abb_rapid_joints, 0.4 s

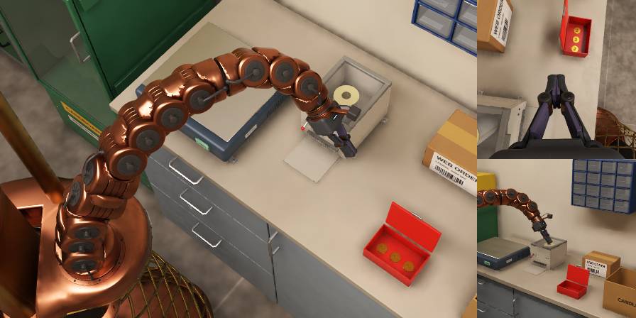R joints -7 13 -11 13 -18 23 62, 734 107 1143, 46 -40 -79, -58 -81 7, 0. Torso joints 620. Camera 527 -726 2549, -4 51 -86, 99 -8 -9
MoveAbsJ [-6.7,13.4,-11.4,12.7,-17.8,23.4,62.3], vmax, fine, tool0;
g_MoveTo 0.0;
Set_torso [619.8];

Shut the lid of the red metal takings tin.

MoveAbsJ [0.0,16.9,-15.0,10.0,-25.1,23.4,72.8], vmax, fine, tool0;
g_MoveTo 0.9;
